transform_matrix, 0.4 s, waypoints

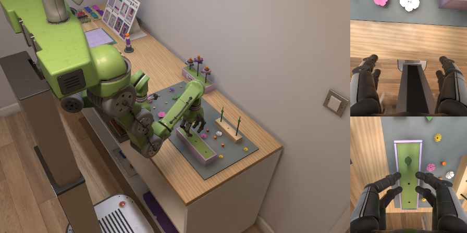R 481 -110 109, 0 1 -100, 100 -2 0, 29, tips 18 -23 147, 18 22 146, -18 23 146, -18 -23 146. L 311 66 117, 0 0 -100, 0 -100 0, 126, tips 18 74 147, 18 -74 147, -18 -74 147, -18 74 147. Base. Camera -178 -898 1180, 42 59 -69, 82 -57 0
right matrix: 0.021 1.000 0.004 0.481 1.000 -0.021 0.006 -0.110 0.006 0.003 -1.000 0.109; gripper: 0.029; thumb: 0.018 -0.023 0.147; index: 0.018 0.022 0.146; middle: -0.018 0.023 0.146; ring: -0.018 -0.023 0.146
left matrix: 1.000 0.000 -0.002 0.311 0.000 -1.000 0.000 0.066 -0.002 0.000 -1.000 0.117; gripper: 0.126; thumb: 0.018 0.074 0.147; index: 0.018 -0.074 0.147; middle: -0.018 -0.074 0.147; ring: -0.018 0.074 0.147
base: 0.000 0.000 0.000

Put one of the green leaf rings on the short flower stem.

right matrix: 0.021 1.000 -0.001 0.475 1.000 -0.021 0.003 -0.142 0.003 -0.001 -1.000 0.130; gripper: 0.032; index: 0.018 0.024 0.146; middle: -0.018 0.024 0.146; ring: -0.018 -0.024 0.146
left matrix: 1.000 0.000 0.000 0.311 0.000 -1.000 0.000 0.065 0.000 0.000 -1.000 0.117
